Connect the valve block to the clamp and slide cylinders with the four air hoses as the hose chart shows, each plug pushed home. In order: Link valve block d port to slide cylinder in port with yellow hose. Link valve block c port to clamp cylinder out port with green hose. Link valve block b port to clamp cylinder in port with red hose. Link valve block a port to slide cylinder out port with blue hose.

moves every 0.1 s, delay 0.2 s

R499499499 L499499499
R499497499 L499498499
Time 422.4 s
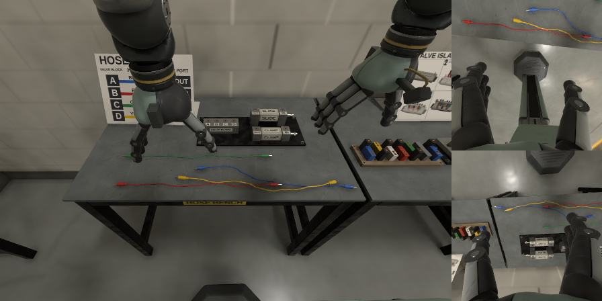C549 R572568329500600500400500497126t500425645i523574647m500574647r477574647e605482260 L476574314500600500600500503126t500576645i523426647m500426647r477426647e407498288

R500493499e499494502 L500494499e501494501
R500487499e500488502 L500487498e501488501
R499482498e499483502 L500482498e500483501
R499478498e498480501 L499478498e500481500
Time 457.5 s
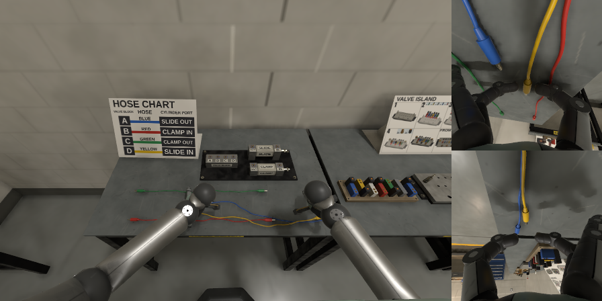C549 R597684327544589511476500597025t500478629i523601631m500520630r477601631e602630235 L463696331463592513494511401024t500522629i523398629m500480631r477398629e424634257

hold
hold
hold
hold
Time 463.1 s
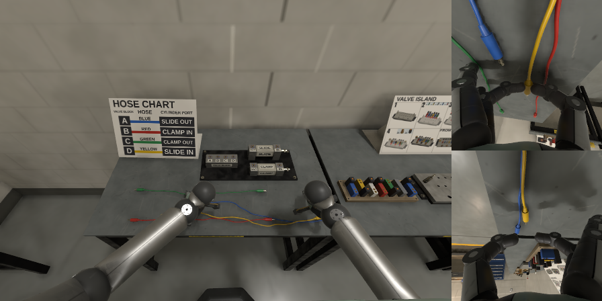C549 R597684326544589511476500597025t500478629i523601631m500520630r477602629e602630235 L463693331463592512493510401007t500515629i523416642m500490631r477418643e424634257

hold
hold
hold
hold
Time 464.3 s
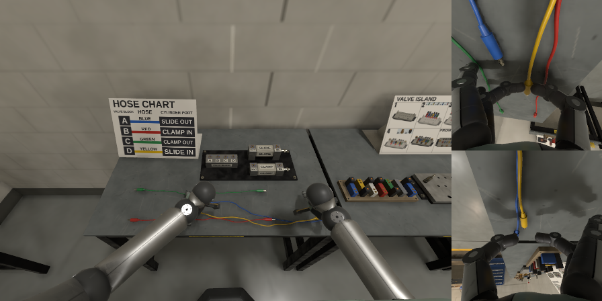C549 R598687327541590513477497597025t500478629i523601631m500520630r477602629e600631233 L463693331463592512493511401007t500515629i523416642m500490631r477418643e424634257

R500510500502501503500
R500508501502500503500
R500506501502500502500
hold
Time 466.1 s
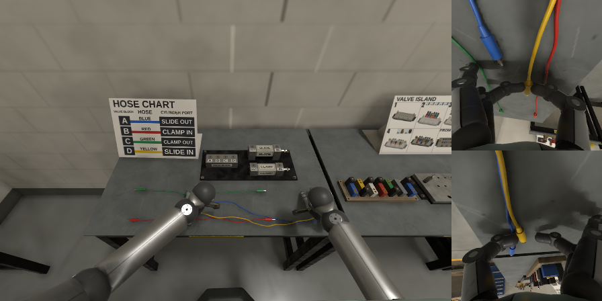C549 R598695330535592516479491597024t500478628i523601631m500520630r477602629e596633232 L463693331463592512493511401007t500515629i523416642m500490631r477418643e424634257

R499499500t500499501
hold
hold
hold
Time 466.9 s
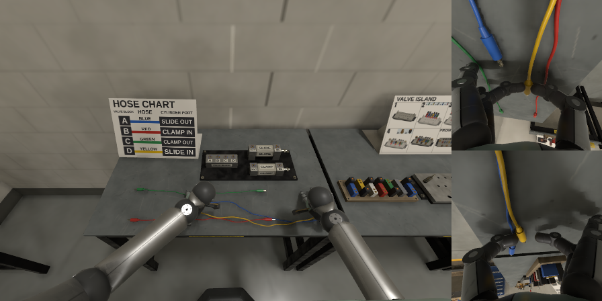C549 R598695330535592517478491597025t500478629i523601631m500520630r477602629e596633232 L463693331463592512493511401007t500515629i523416642m500490631r477418643e424634257

R498500501500493500500
R498500502500493500500
R498500501500494500500
R499500501500496500500t500501500
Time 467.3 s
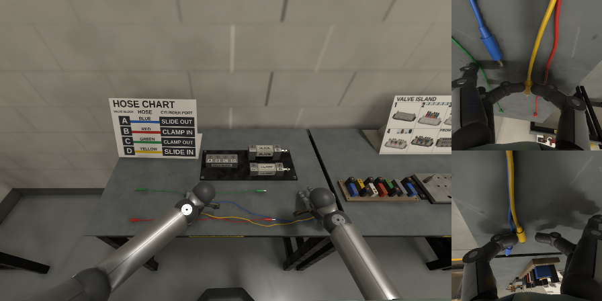C549 R597695331532592520469490594025t500477629i523601631m500520630r477602629e595633231 L463693331463592512493511401007t500515629i523416642m500490631r477418643e424634257

R499499499500500500500
R500499499501501500500
R500499500
hold
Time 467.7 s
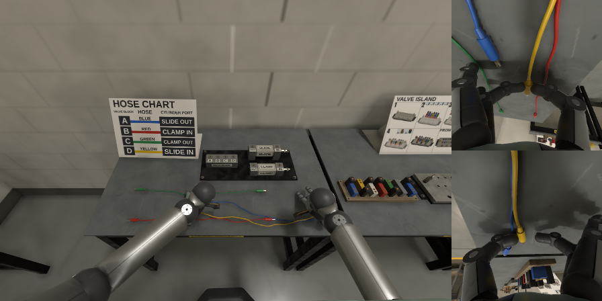C549 R597695332531593521465490593024t500478629i523601631m500520630r477602629e594634230 L463693331463592512493511401007t500515629i523416642m500490631r477418643e424634257

R500499500500500500500
Rt500500499
R499499499
hold
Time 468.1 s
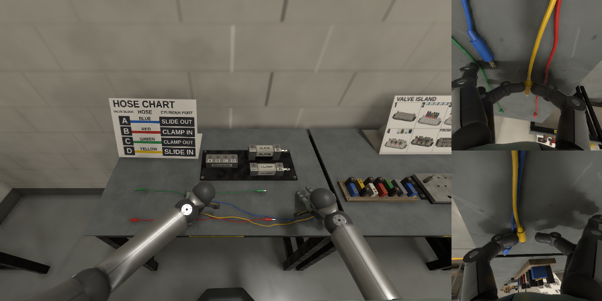C549 R597695332531592522465490593024t500478629i523601631m500520630r477602629e594634230 L463693331463592512493511401007t500515629i523416642m500490631r477418643e424634257

R499500499500499500500t500499500
R500501499
Rt500497500m500503500
R501500497t500496501
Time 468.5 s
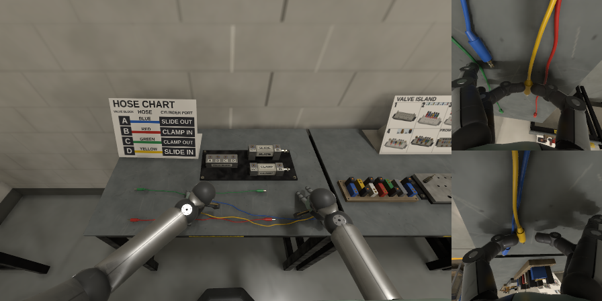C549 R597695332531592522465490593024t500478628i523601631m500520630r477602629e594634230 L463693331463592512493511401007t500515629i523416642m500490631r477418643e424634257

R501500496t500495501m500503500
R501500496t500493501m500503500
R500500495
R500500495t500491501m500504500
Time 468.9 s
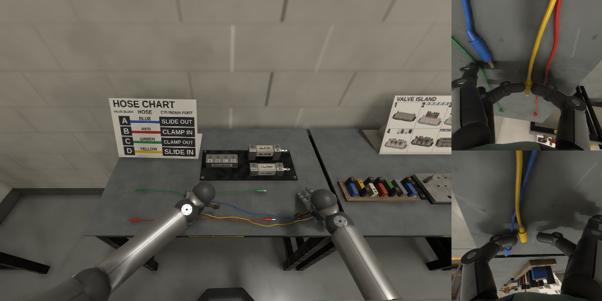C549 R597695331531593522464490593029t500476628i523601631m500523630r477602629e594634229 L463693331463592512493511401007t500515629i523416642m500490631r477418643e424634257

R501500495t500494502m500502500
R502500495t500491502m500505500
R501501496t500492502
Rt500492501
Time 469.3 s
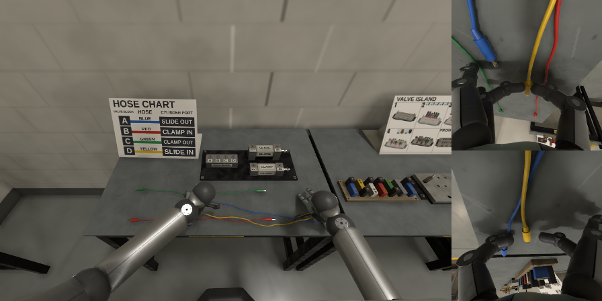C549 R598695329531593522464490593038t500470628i523601631m500527630r477602629e594633228 L463693331463592512493511401007t500515629i523416642m500490631r477418643e424634257

R500499498t500493502
R501494498t500495502
R501493499
R500495499t500502500
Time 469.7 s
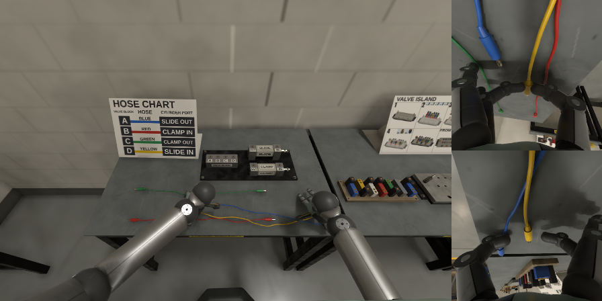C549 R598695329531593522464490593047t500465628i523601631m500530630r477602629e594633227 L463693331463592512493511401007t500515629i523416642m500490631r477418643e424634257

R499498499t500505499
hold
hold
R499499500t500503500i500502498m500497500
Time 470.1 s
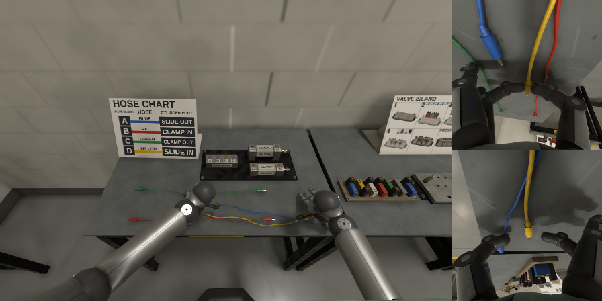C549 R598693329531593522464490593047t500465629i523601631m500530630r477602629e594633227 L463693331463592512493511401007t500515629i523416642m500490631r477418643e424634257

R498500502t500506500m500495500
R498500504500499499500t500509500
R498500504499499499500t500507500m500495500
R499501503m500495500
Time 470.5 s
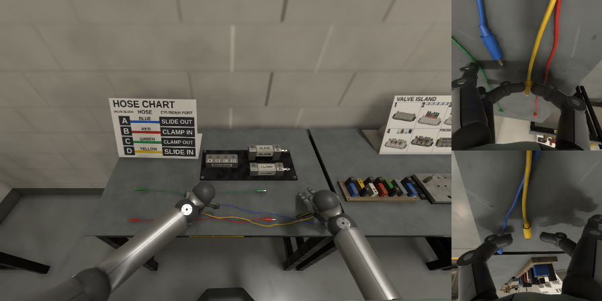C549 R598694330531592522464490593040t500470629i523600632m500527630r477602629e594634227 L463693331463592512493511401007t500515629i523416642m500490631r477418643e424634257

R499503500m500495500
R499503499t500502500
R499502499t500502500
R499502499t500500499m500497499
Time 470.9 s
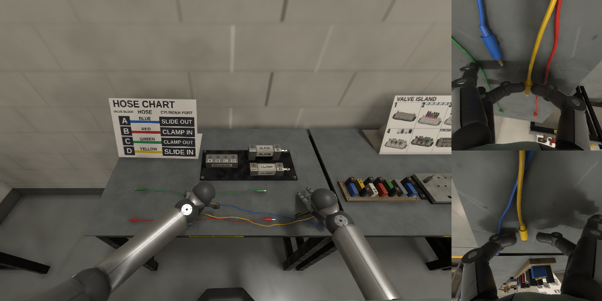C549 R598695331532592521464491593029t500475629i523600632m500522630r477602629e594633229 L463693331463592512493511401007t500515629i523416642m500490631r477418643e424634257

R500502499t500506497i500500499m500489495r500496504
R500502499t500502500i500503497m500500501r500500499
R499502499r500501499
R499503499i500502498m500506503
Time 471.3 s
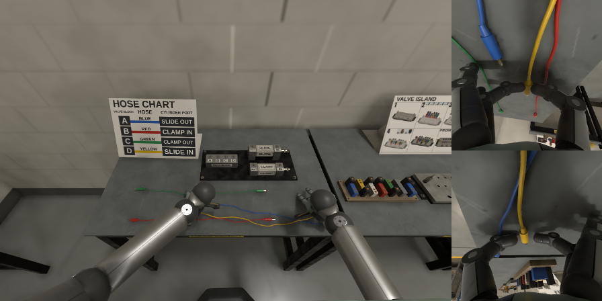C549 R597696331532592521463491593020t500478628i523598633m500515628r477601631e594633230 L463693331463592512493511401007t500515629i523416642m500490631r477418643e424634257

R500499499i500504496
Rt500499502
Ri500504496
R499500499t500499501
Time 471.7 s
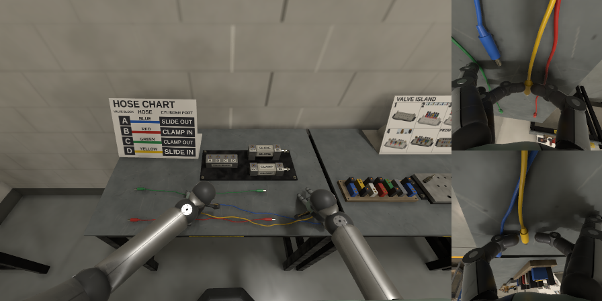C549 R598696331532593521463492593024t500478629i523598633m500520631r477603629e595633230 L463693331463592512493511401007t500515629i523416642m500490631r477418643e424634257

hold
hold
hold
hold
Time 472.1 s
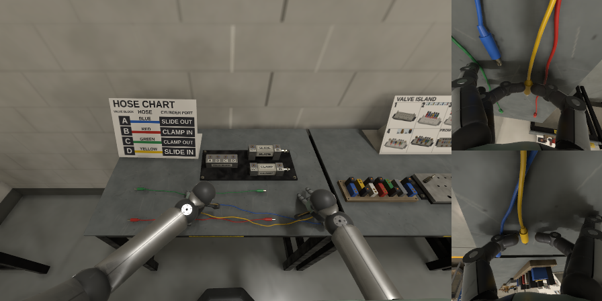C549 R598696331532592521463491593024t500478629i523598633m500521631r477603629e595633230 L463693331463592512493511401007t500515629i523416643m500490631r477418643e424634257

Rt500502501i500505496m500497500
R500500498t500505500m500495500
R500501497m500495500
Rt500504500m500495500
Rt500503500m500495500
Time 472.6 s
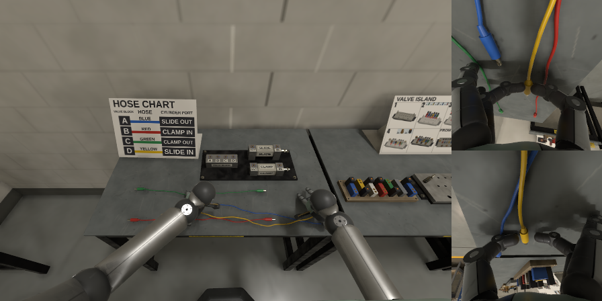C549 R598696331532592521463492593023t500479629i523599633m500519631r477603629e595633230 L463693331463592512493511401007t500515629i523416643m500490631r477418643e424634257

Rt500503500m500495500
Rt500503500m500495500
Rt500504500m500495500
Rt500501500m500499499
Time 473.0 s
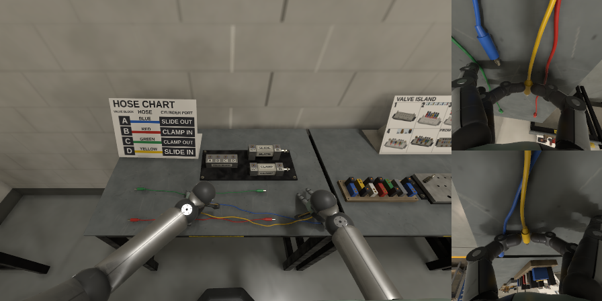C549 R598696330532592521463492593012t500483629i523602630m500513631r477603629e595633229 L463693331463592512493511401007t500515629i523416643m500490631r477418643e424634257

Rt500501499m500496498r500498502
Rt500503498i500497503m500493496r500494505
Ri500494505
Ri500493506r500494505
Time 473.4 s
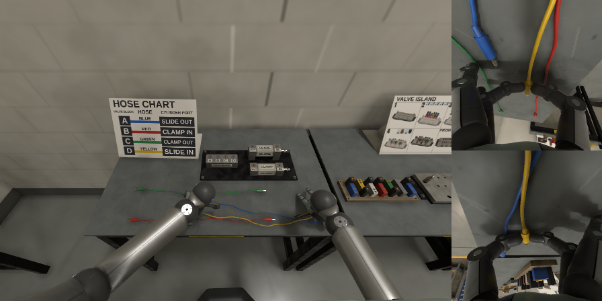C549 R598696330532592521463491593008t500484629i523602630m500511631r477603629e595633229 L463693331463592512493511401007t500515629i523416643m500490631r477418643e424634257

Ri500494505r500494505
R499498499i500494504r500494505 L500499499
R499495499r500493505 L500498499
R499493498t500502499m500496498r500497502 L499496499
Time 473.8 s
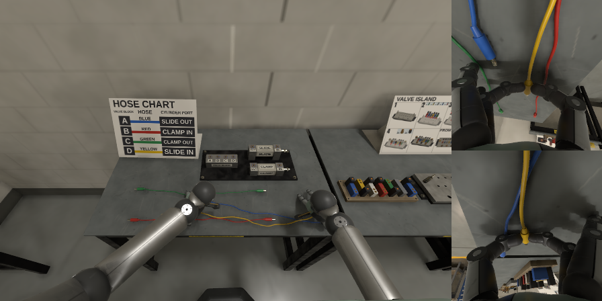C549 R598696330532592521463491593007t500485629i523597634m500509631r477596635e595633229 L463693331463592512493511401007t500515629i523416643m500490631r477418643e424634257

R499492499i500496503r500501499 L499495500
R500491499i500496502r500501499 L499494500
R500490499i500497501 L500493500
R499490499i500500499 L500492499
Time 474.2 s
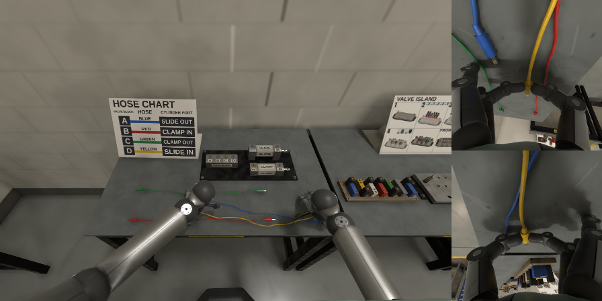C549 R597694330532592521463491593007t500484629i523592638m500509631r477591639e594633229 L463692331463592512493510401007t500515629i523417643m500490631r477418643e423634257

R499490499i500502499r500499500 L499491499
R499490498 L499491499
R499490498 L499491499
L499493499
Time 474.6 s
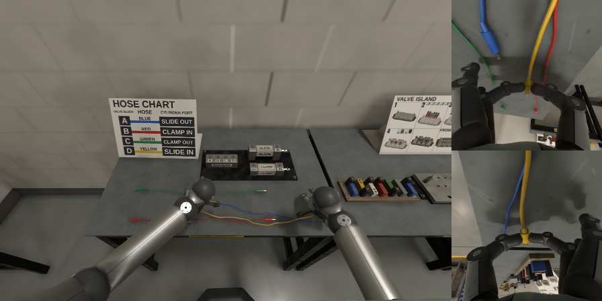C549 R597690330532592521463491593007t500484629i523590638m500509631r477591638e593634228 L463689331463592512493510401007t500515629i523417643m500490631r477418643e423634257

hold
R500499500
L500500499
hold
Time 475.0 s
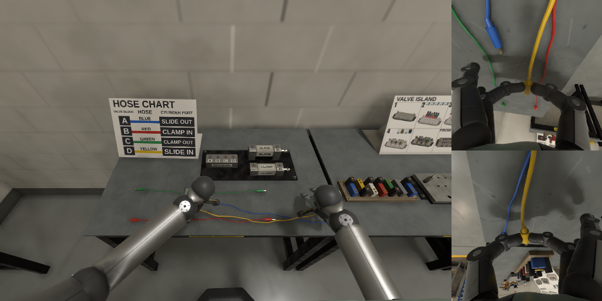C549 R597687330532592521463491593007t500484629i523590639m500509631r477590638e593634228 L463686331463592512493510401007t500515629i523417643m500490631r477418643e423634257

hold
hold
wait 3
Le505503495
Le509505492
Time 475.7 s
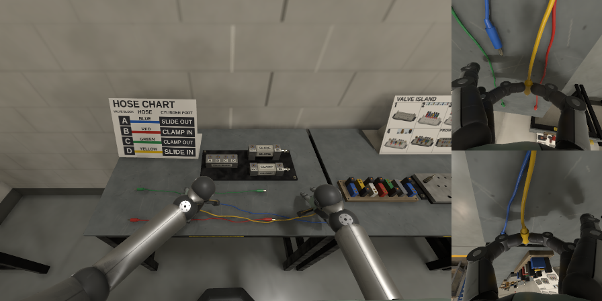C549 R597687330532592521463491593007t500484629i523590639m500509631r477590638e593634228 L463687331463592512493510401007t500515629i523417643m500490631r477418643e423634257

Le510504493
Le510503495
Le511503496
Le512503497
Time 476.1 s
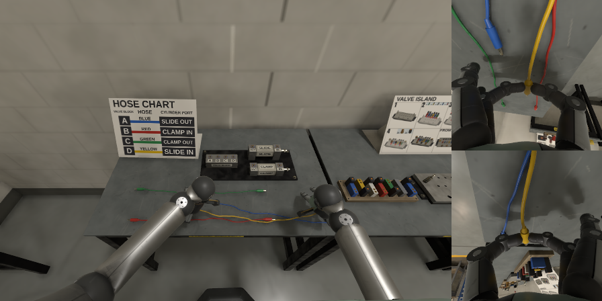C549 R597687330532592521463491593007t500484629i523590639m500509631r477590638e593634228 L463687331463592512493510401007t500515629i523417643m500490631r477418643e426635255

Le513503498
Le514502498
Le515502499
hold
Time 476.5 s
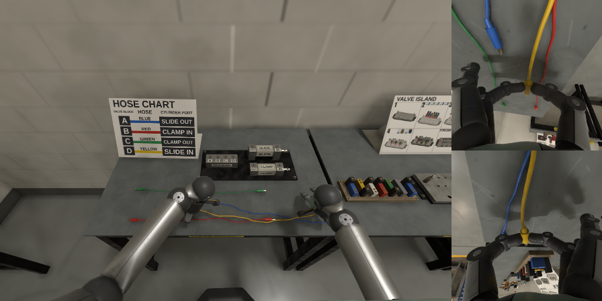C549 R597687330532592521463491593007t500484629i523590639m500509631r477590638e593634228 L463687331463592512493510401007t500515629i523417643m500490631r477418643e431636253

hold
hold
Re502499506
hold
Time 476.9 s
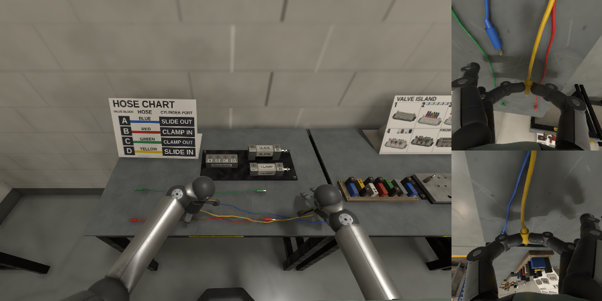C549 R597687330532592521463491593007t500484629i523590639m500509631r477590638e592634228 L463687331463592512493510401007t500515629i523417643m500490631r477418643e434637253

Re501500509
hold
Re500501510
Re501500512
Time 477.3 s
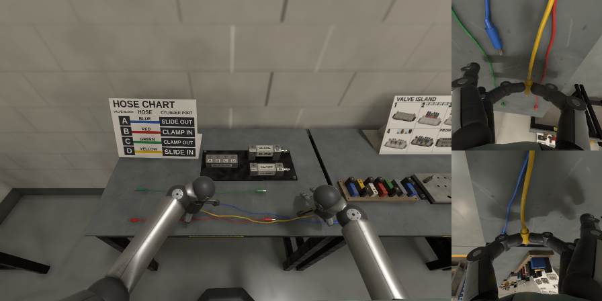C549 R597688330532592521463491593007t500484629i523590639m500509631r477590638e594634230 L463687331463592512493510401007t500515629i523417643m500490631r477418643e434637253

R500497500501500500500e504499511 L499498499502500499500
R499493503506501502500 L500493503507501496500
R498487507511502503500 L500488506512502494500
R498483509513503504500 L500484507514501493500
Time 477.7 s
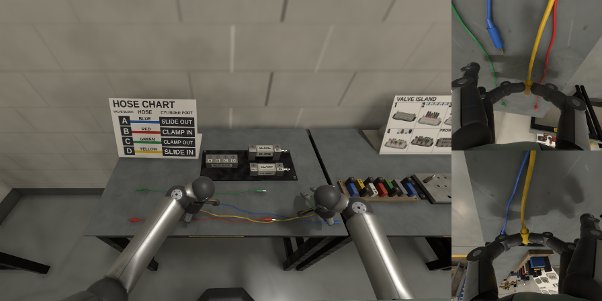C549 R597687330532592523464489592007t500484629i523590639m500509631r477590638e595633234 L463686331464592514493513401007t500515629i523417643m500490631r477418643e434637252

R497482510513504505500 L500483508513501492500
R497483511512504506500 L500483510512501492500
R498482512512504506500e519488496 L500484511511501492500
R498482512512505506500 L501484511510501491500
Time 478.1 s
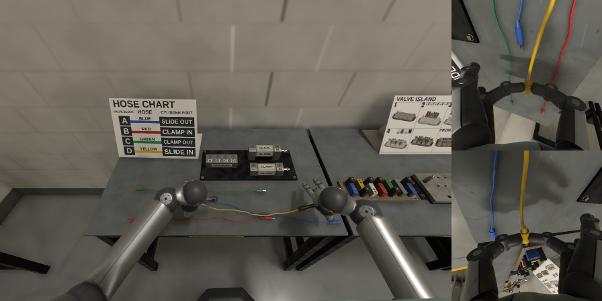C549 R596680336527588539470470590007t500484629i523590639m500509631r477590638e605628231 L463679336474591533494533406007t500515629i523417643m500490630r477418643e424636251

R498481512511505507500 L501483512510500491500
R497482511511504508500 L501483511510500491500
R498483511511505508500 L501482511510501490500
R498482512511505509500 L502482511509501489500e478488506
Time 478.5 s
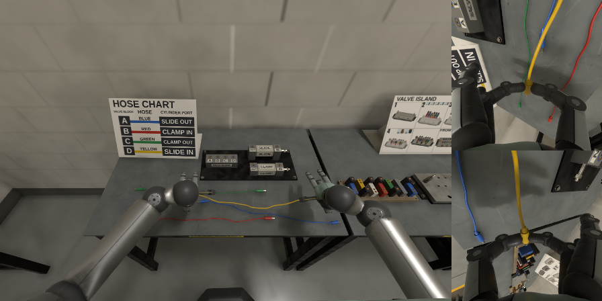C549 R596672341522583551481452586007t500484629i523590639m500509631r477590638e610624229 L464672342486587547499548412007t500515629i523417643m500490630r477418643e414633251

R498482512510504510500 L502483512508501489500
R499483512509504510500 L502483513507501489500
R498483512509505511500e494504499 L503484512506501489500
R498482513509505512500e499501502 L503484511506501488500
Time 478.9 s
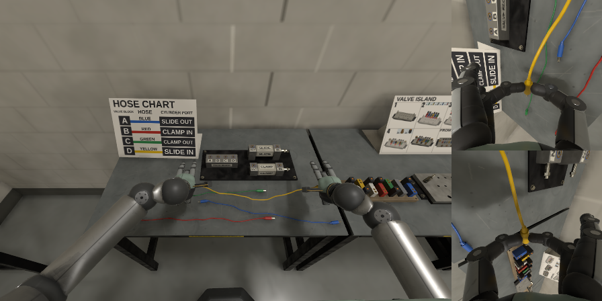C549 R595665347515578561493439579007t500484629i523590639m500509631r477590638e610625226 L466665347498582558505558419007t500515629i523417643m500491630r477418643e404627254

R498482514509504512500 L504483511505501487500
R498484514508504512500 L504484511504501488500
R498484514507504513500 L504485513504501488500
R498485515506503514500 L505486513503501487500
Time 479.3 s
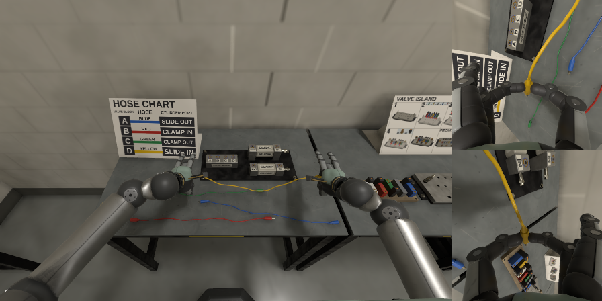C549 R594658353507571570510430570007t500484629i523590639m500509631r477590638e608626227 L468658352513576564515563423007t500515629i523417643m500491630r477418643e400626252

R498486514505503514500 L506486513502502487500
R498486514505503514500 L506486513501502487500e502499507
R498487514505503515500 L505486513500502487500e497495511
R497487514504503515500 L505487514500502487500
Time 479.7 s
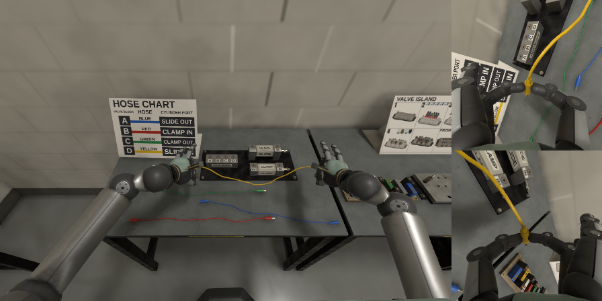C549 R593651361495564577531428562007t500484629i523590639m500509631r477590638e604629231 L471651359530568567526562426006t500515629i523417643m500491630r477418643e402627252

R497487515503503515500 L506488514499502487500
R497489514502503515500 L507489512498502487500
R498490514502502516500 L507490512497502487500
R497490514501502515500 L507490511497502488500
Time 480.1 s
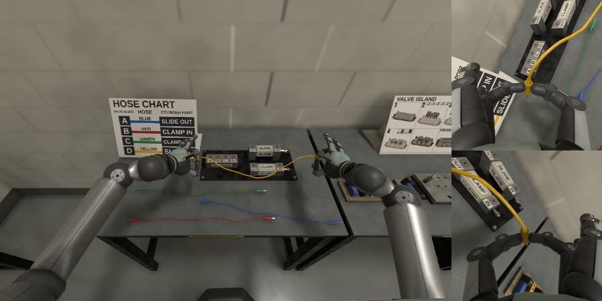C549 R592646367486558580548433557007t500484629i523590639m500509631r477590638e601630237 L474647365543562566535556425006t500515629i523417643m500491630r477418643e402625256

R498490514501502515500 L507490512497502488500
R498490512500502515500 L507492512496502488500
R498491512500502515500 L508492511495502488500
R498492512499501515500 L508492511495502488500
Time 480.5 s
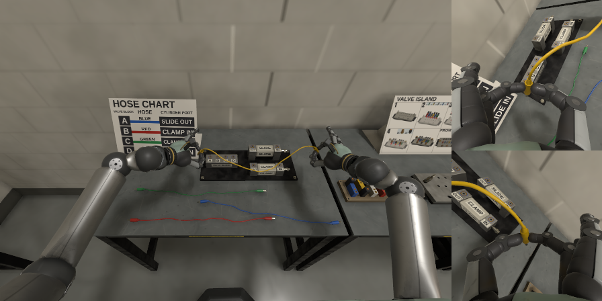C549 R591642374475552582566447554007t500484629i523590639m500509631r477590638e600631244 L478642371557555561543543421006t500515629i523417643m500491630r477418643e405625261

R498493512499501515500 L508493510494502489500
R499492512498501514500 L508493510494502490500
R498493512498501514500 L507493511494503490500
R498494511498501513500 L507495511494503490500
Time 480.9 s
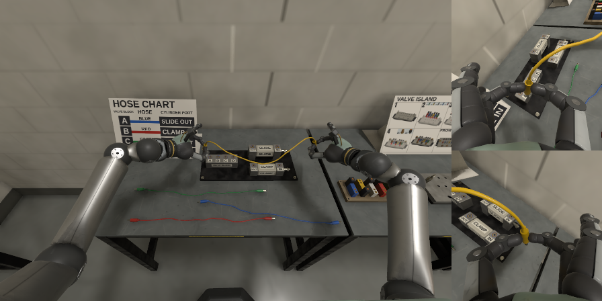C549 R590639380465546582577465553007t500484629i523590639m500509631r477590638e599630251 L482639376568549554547528416006t500515629i523417643m500491630r477418643e409624268

R498496510497501513500 L507496510494502491500
R498495510497501513500 L508495509494502491500
R498496510497500512500 L508495509494502491500
R498497509497500511500 L507496509494502492500
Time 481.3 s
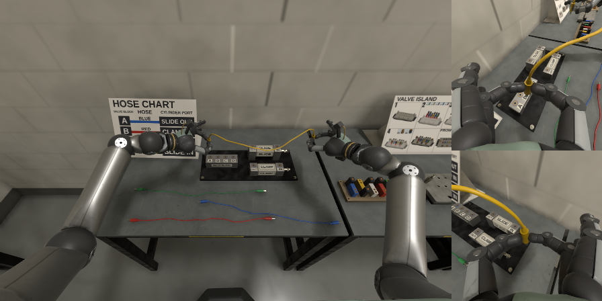C549 R589637385458542581583481553007t500484629i523590639m500509631r477590638e598628259 L485637381576544548546515413006t500515629i523417643m500491630r477418643e413621275

R499497508497500510500 L507497508494502494500
R499497504 L504497504496501496500
R499498500500500502500
L499499497
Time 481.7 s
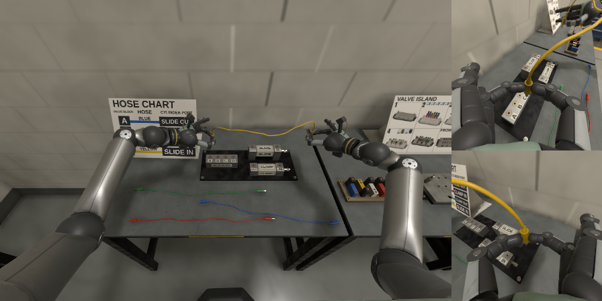C549 R589636389451538579585499553007t500484629i523590639m500509631r477590638e598625265 L489636385582539542545501410006t500515629i523417643m500491630r477418643e417617282

hold
hold
hold
hold
